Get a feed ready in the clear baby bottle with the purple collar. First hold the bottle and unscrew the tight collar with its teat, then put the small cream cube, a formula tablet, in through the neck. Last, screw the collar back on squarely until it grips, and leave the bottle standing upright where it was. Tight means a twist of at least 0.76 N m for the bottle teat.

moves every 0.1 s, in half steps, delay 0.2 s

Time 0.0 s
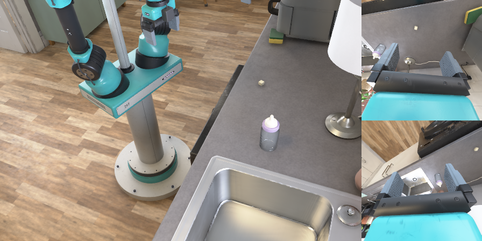C545 R472636489500600500568500573094 L553639547499600499569501572094

hold
R506504497500504500500 L499506493498500504500
R513508493500510500500 L498514483494498511500
R526518487500520500500 L496528463486496523500
R538526482500534500500 L491542443477494537500
R548534475500542500500 L490554427473490547500
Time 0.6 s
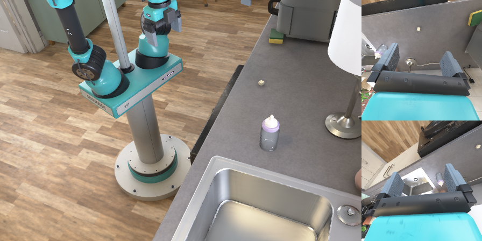C545 R475637487500600500574500567094 L552642544490599494568511573094

R551536475500544500500 L492554423471486548500
R552538474500544500500 L493556422472482550500
R552538474500544500500 L491558422472478550500
R556540473499546499500 L492556420474474551500
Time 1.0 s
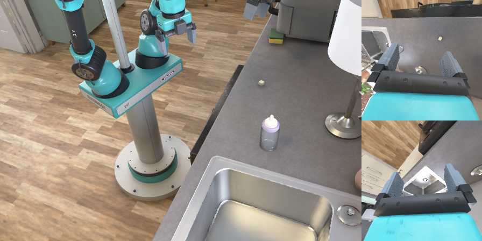C545 R485645482500600500592500540094 L550654528459587472550547573094

R555538474499544499500 L493552425475472550500
R555540474500544500500 L495552426478468550500
R555542474500546500500 L493552425481466550500
R555542474500546500500 L496552425484464547500
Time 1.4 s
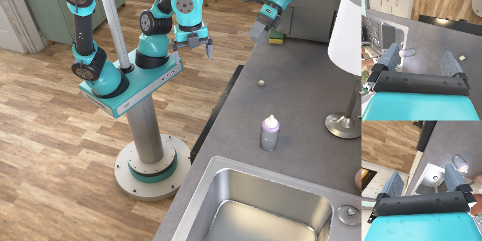C545 R496652476500600500599500511094 L549664513441564451518570569094

R553542475499544499500 L500554424487462548500
R553542475499544499500 L500556424488460549500
R554538473500544500500 L500556426489458548500
R554538473500544500500 L501556431494458546500
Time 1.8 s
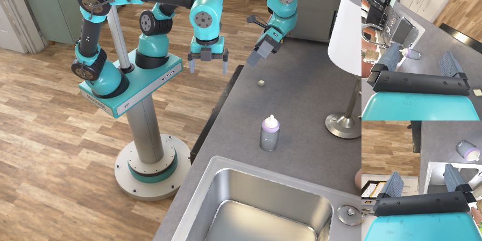C545 R509663470500600500596500473094 L549677495441532426467575558094

R555540474500546500500 L502558431497456547500
R553538475499544499500 L503558432498456545500
R554538473499544499500 L503558432499456547500
R552536474500544500500 L503558435502458547500
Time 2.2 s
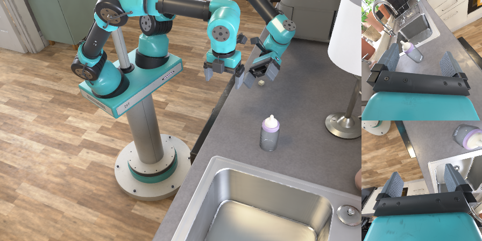C545 R521671463500600500582500442094 L549690480460512409428558539094

R552536474500544500500 L507558437505458547500
R552538474500544500500 L507560437507458546500
R551536475499542499500 L504556442507460543500
R546532479499536499500 L505550452507466537500
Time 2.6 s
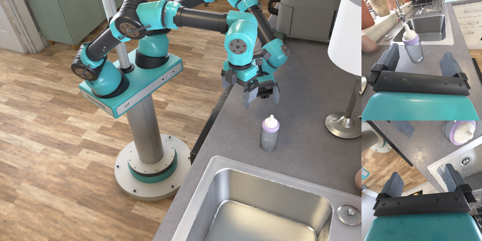C545 R532679457500600500558501418094 L551702466487505401405528514094

R538526482500530500500 L506540462507472531500
R526518487500522500500 L507530472505480523500
R516512491500512500500 L504520483504488513500
R506504495500506500500 L502510493503492506500
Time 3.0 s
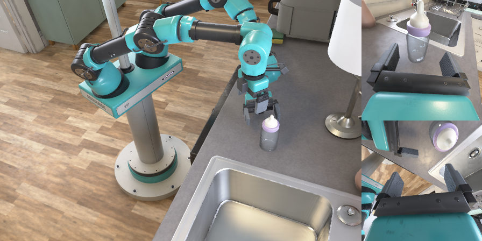C545 R540685453500600500537500407094 L552712457506509401400504494094

R503504497 L500504497
hold
hold
L500500500
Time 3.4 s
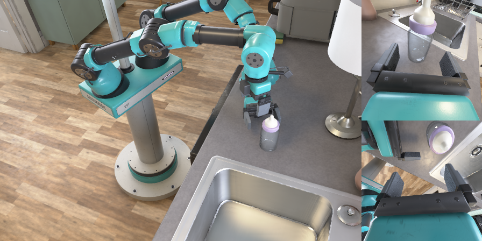C545 R541685453500600500535501406094 L552713456510511401400502490094

L503506492
L506514483500500500484
L507518466
L509516454
L506514451
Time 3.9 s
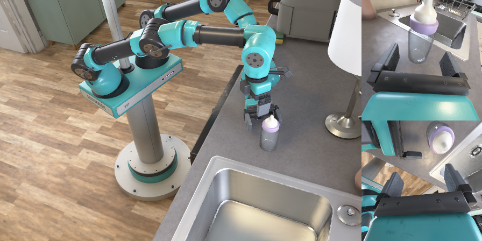C545 R541685453500600500535500406094 L553715454510511401400502490087

L506506459
L503502473
L502500485
hold
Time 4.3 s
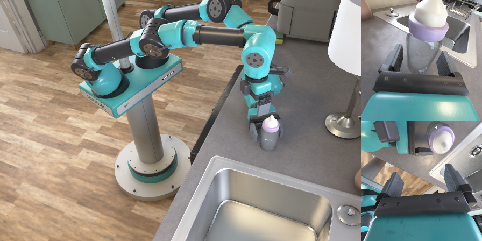C545 R541685453500600500535500406094 L554717444509511401400502491078

hold
hold
L500500500499500501471
hold
